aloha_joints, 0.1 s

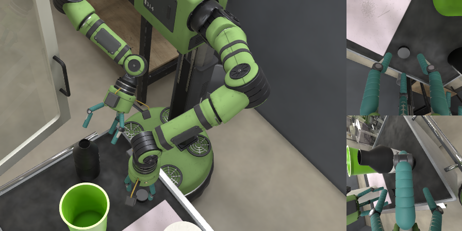R joints 94 -11 -108 97 -141 75 -47, 475 194 99, 71 27 -64, 1 -92 -39, 102. L joints -49 127 24 94 -66 60 80, 470 388 71, 0 0 -100, 86 -51 0, 63. Torso joints 829. Camera 799 752 1162, -42 -38 -82, -77 63 10
[-0.859, 2.211, 0.417, 1.641, -1.147, 1.042, 1.391, 0.62, 1.636, -0.192, -1.889, 1.691, -2.459, 1.306, -0.825, 1.00, 0.829]

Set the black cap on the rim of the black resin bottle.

[-0.924, 2.220, 0.414, 1.627, -1.160, 0.981, 1.392, 0.62, 1.635, -0.192, -1.889, 1.690, -2.458, 1.305, -0.826, 1.00, 0.829]
